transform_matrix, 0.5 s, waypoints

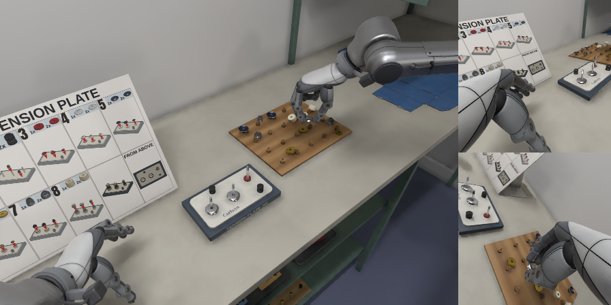R 539 -409 122, 0 -1 -100, 88 47 0, 15, tips 16 33 134, 26 63 135, 7 67 136, -10 45 65. L 532 126 78, -6 -45 -89, -91 40 -14, 104, tips 9 10 133, 25 -112 135, 6 -113 135, -11 -113 131. Base. Camera 189 160 601, 56 -47 -68, -67 -74 -4
right matrix: -0.469 0.883 -0.001 0.539 0.883 0.469 -0.006 -0.409 -0.005 -0.003 -1.000 0.122; gripper: 0.015; thumb: 0.016 0.033 0.134; index: 0.026 0.063 0.135; middle: 0.007 0.067 0.136; ring: -0.010 0.045 0.065
left matrix: -0.421 -0.905 -0.058 0.532 -0.797 0.399 -0.453 0.126 0.434 -0.144 -0.889 0.078; gripper: 0.104; thumb: 0.009 0.010 0.133; index: 0.025 -0.112 0.135; middle: 0.006 -0.113 0.135; ring: -0.011 -0.113 0.131
base: 0.000 0.000 0.000

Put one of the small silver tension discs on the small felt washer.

right matrix: -0.514 0.858 0.000 0.547 0.858 0.514 -0.001 -0.317 0.000 0.000 -1.000 0.121; gripper: 0.001; thumb: 0.016 0.039 0.133; index: 0.025 0.062 0.135; middle: 0.007 0.063 0.134; ring: -0.010 0.046 0.064
left matrix: -0.420 -0.906 -0.059 0.532 -0.797 0.399 -0.453 0.127 0.434 -0.143 -0.890 0.078
base: 0.001 0.000 0.000
